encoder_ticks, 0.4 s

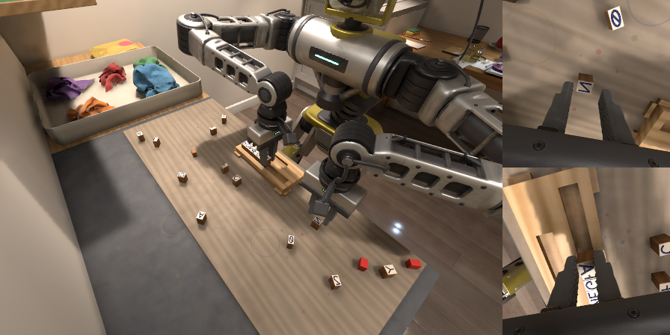R joints 96 11 -97 112 -86 82 9, 315 24 63, 0 0 -100, 100 1 0, 19. L joints 84 65 -84 128 88 -91 -111, 340 234 66, 0 -1 -100, 10 -99 1, 31. Torso joints 327. Base. Camera 640 348 513, -43 -53 -73, -78 62 2
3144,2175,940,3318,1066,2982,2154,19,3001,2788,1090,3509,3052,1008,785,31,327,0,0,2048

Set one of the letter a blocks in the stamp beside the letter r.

3138,2174,934,3320,1058,2977,2157,0,3001,2788,1090,3509,3052,1008,785,31,327,0,0,2048
